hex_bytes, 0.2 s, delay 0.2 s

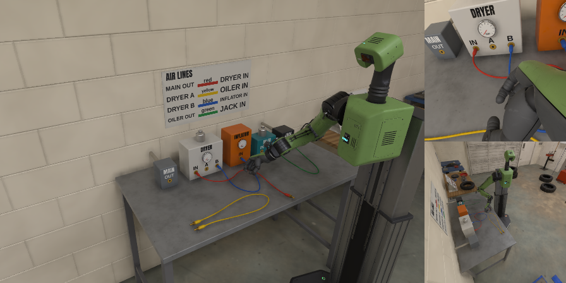R 172 838 1301, -53 72 -44, -41 24 88, 13, tips 17 27 106, 18 67 108, 7 44 74, -10 40 66. Base. Camera 986, 0 45 89, 100 0 0

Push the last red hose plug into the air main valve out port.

800800800800800800DDA8008008008008008008008008008008008005D07E4957
